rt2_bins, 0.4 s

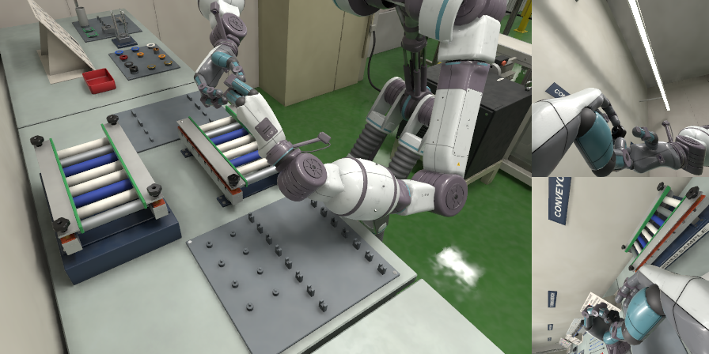R 686 58 314, 2 100 2, 87 0 -49, 40, tips 21 28 153, 33 88 155, 9 88 154. L 689 88 315, 0 -100 1, -49 -1 -87, 14, tips 24 -34 133, 26 -81 135, 9 -56 78. Base. Camera 1034 774 723, -40 -64 -66, -85 53 0

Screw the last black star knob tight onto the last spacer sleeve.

0 128 141 129 129 128 130 169 128 128 128 128 128 128 128 128 128 128 128 128 128 128 128 255 128 128 128 128 128 128 128 128 128 128 128 128
